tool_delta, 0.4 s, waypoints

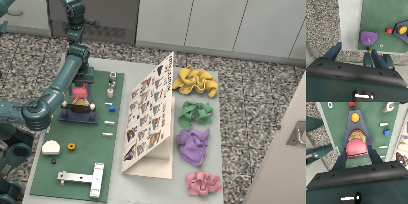R -146 1415 1278, 0 100 0, 100 0 8, 61. L -184 1421 1538, 0 100 0, -20 0 -98, 90. Base. Camera 1543, 8 75 66, 99 -10 0

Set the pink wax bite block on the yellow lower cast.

R504503544500500514490 L500500500 B500500500
